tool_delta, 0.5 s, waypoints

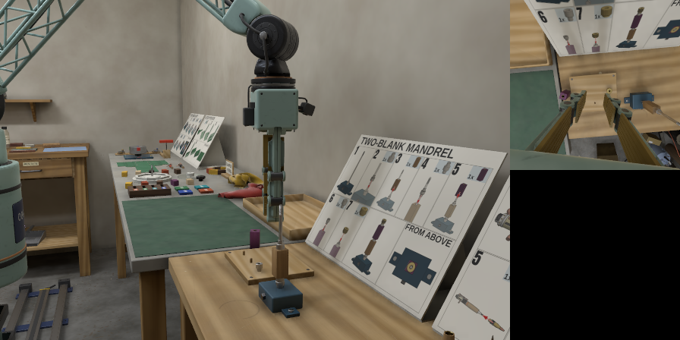R 38 217 904, 1 100 -1, 11 -1 -99, 46. Camera 346, 0 15 99, 100 0 0

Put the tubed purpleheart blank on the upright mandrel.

R474408517501499524500
